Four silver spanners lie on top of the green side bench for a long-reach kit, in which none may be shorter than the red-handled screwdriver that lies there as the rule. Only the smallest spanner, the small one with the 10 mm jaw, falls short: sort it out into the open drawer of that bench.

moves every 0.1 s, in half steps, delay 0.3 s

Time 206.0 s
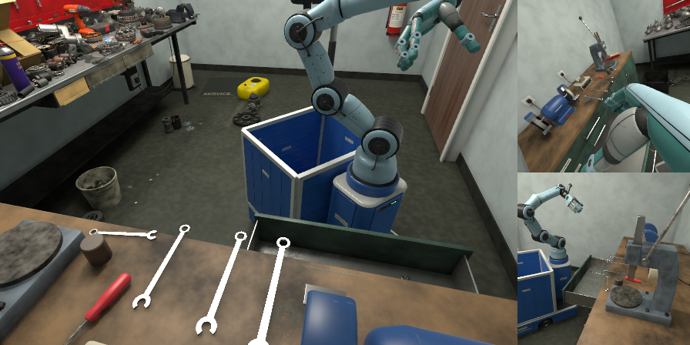C538 R602551419509556417401511496114t518487647i525624648m505625649r485625645l467623622e538558518

hold
Rm500498500
Ri497500500m500477498r500488501l500497501
Ri495500500m500448482r500451492l502474508
Ri494500499m502437454r502431465l507437495
Rm503456450r503443437l509429461
Ri498502499m502482466r503475446l506456446
Rl501489459
Rm500499492l500501485
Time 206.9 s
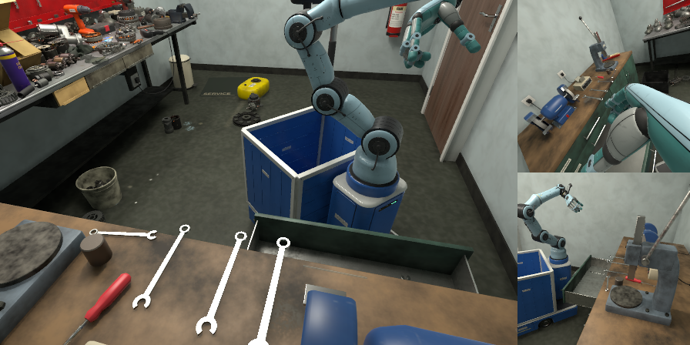C538 R602551419509556417401511496091t518487647i520622649m505570627r485573633l469589630e538558518

Ri499500500r500500498l500501494
R497506492t500503501i500496500l501501496
R494516480503498500500t500507501i500493500
R489522471t500510501i500491500
R486526465506498500500t500511500i500491500
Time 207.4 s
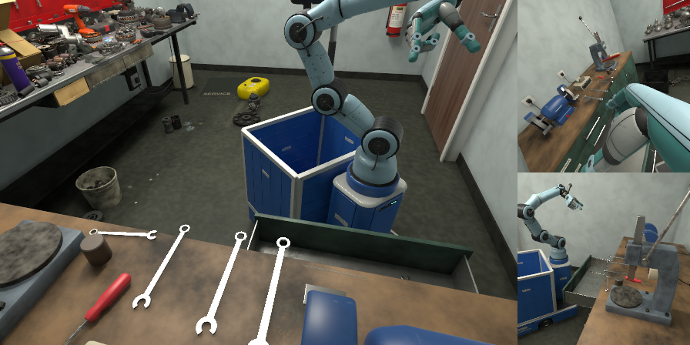C538 R602551419509556417401511496081t518487647i518620649m507552589r488548579l474546573e538558519

R486528462506496500500t500510500i500490500
R486530459506496500500t500510500i500489498
R485530458504496498500t500510500i500489492
R483532457504496498500t500510495i500490486
R479532458506496500500t500510488i501491484
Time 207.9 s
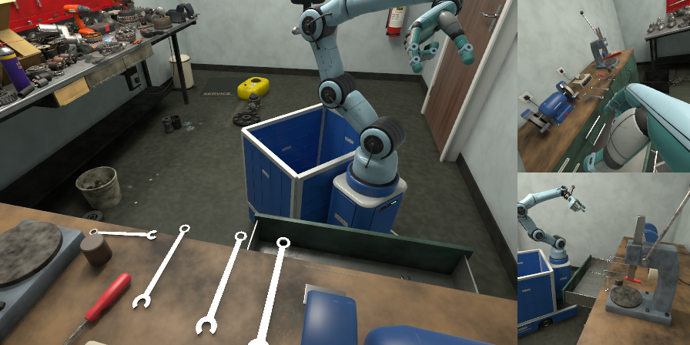C538 R600557412511559420401511495058t518503648i518604649m507552589r488548579l475546571e562557544

R472532460506496500500t500509484i501492489
R466532460507496498500t501507485i502491495
R464532460506494497500t501508491i501491499
R461534460506494497500t501509496i501494499
R455536457507494496500t501510499i501495500
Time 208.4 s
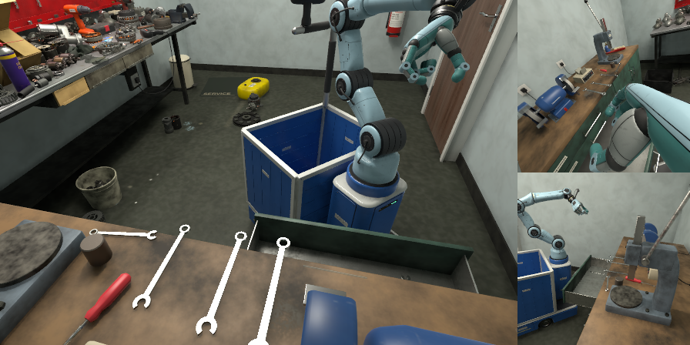C538 R596564403514562423401513492032t519520634i519587630m507552589r488548579l475546571e592554554

R448538456507494496500
R442538456507494496500t500502500
R435542455507494493500t500501500
R425544454505492491500t500502500
R414546454504492490500t500500499i500498499
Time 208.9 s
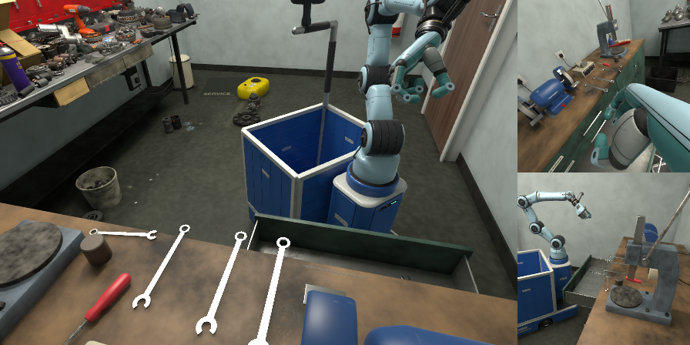C538 R587572393521566428402517487015t520532628i521578630m507552589r488548579l475546571e621548547

R401544459500494489500t500502498i500496498m500500498r500500498l500500498
R393544462497496486500t500499500i499499500m500500499r501500500l501500500
R383546466493498485500t501502500i500498500r500500499l500500499
R378546469487502485500t501501501i500502501m500500501r500500501l500500501
R375544475481508485500
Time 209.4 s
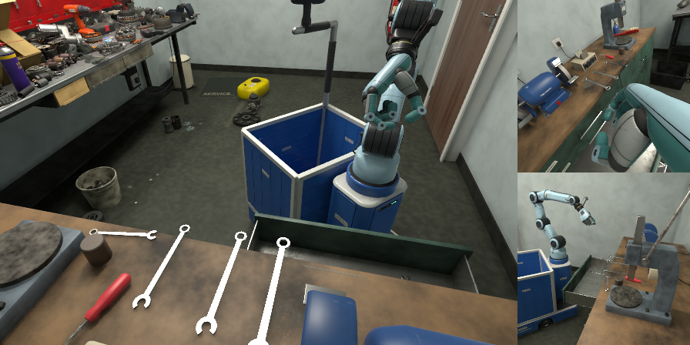C538 R572581384529567432404524482013t520533627i521576629m507552588r488548578l475546570e636540528

R375542481477514486500
R377540485473522491500
R381538489472528495500
R388536493472534498500
R398532494473538499500
